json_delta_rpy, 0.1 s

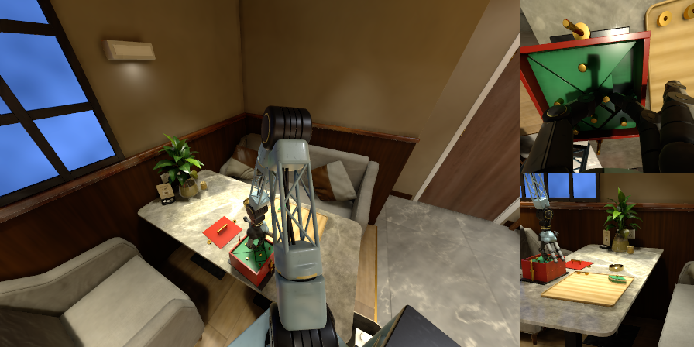R 504 -195 134, 0 0 -100, 12 -99 0, 12, tips 0 -20 176, 30 105 172, 0 15 178, -30 106 171. Base. Camera 12 150 1001, 67 -50 -55, -60 -80 0

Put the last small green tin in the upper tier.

{"arm": {"position": {"x": -0.6, "y": -0.8, "z": 4.0}, "grip": 0.11, "middle": {"middle_x": 0.0, "middle_y": 0.3, "middle_z": -0.9}}}
